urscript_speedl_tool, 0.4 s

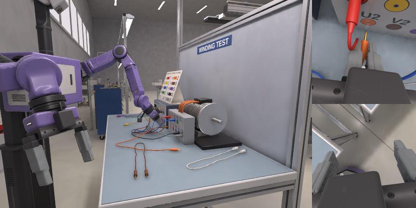R -189 184 352, 31 94 -15, -43 0 -90, 94. L 40 293 1079, 62 77 16, 25 0 -97, 11. Base. Camera 351, 0 14 99, 100 1 0

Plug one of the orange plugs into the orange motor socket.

speedl(in_tool([0.000, 0.000, 0.000, 0.00, 0.00, 0.00]), a=5) # right
rq_move(0) # right
speedl(in_tool([0.014, 0.001, 0.013, 0.00, 0.00, 0.00]), a=5) # left
rq_move(255) # left
set_base([0.000, 0.000, 0.000])
